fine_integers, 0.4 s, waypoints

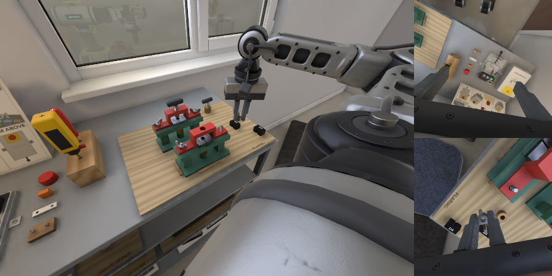R 288 -431 141, 1 0 -100, 75 67 0, 16. L 405 161 505, 0 0 -100, 0 100 0, 110. Base. Head -48 44. Camera 95 -61 429, 49 -53 -69, -74 -67 0
28823,-43136,14126,12820,28625,29,1574,40464,16121,50521,-24,31401,-13,11000,0,0,0,-8330,7629

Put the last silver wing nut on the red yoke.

30416,-37889,17245,2280,31342,-48,0,40467,16134,50514,-32,31395,-23,11000,-5,-3,-1,-8328,7628
